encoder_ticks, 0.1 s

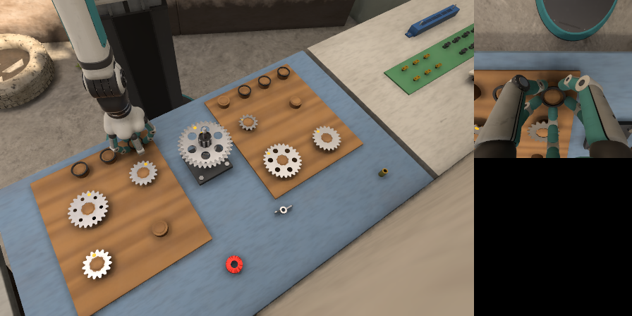R joints 11 44 126 -1 10 -60, 436 -70 25, 0 0 -100, 64 76 0, 41, tips 0 -28 147, 27 -9 147, 17 23 146, -17 24 147, -27 -9 147. Torso joints 805. Base. Camera 942 21 770, -43 20 -88, 33 94 5
2169,2553,3480,2042,2160,1365,41,0,-28,147,27,-9,147,17,23,146,-17,24,147,-27,-9,147,805,0,0,2048

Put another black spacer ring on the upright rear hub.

2169,2553,3480,2042,2159,1365,37,0,-27,147,26,-9,147,16,22,147,-16,22,147,-26,-9,147,805,0,0,2048
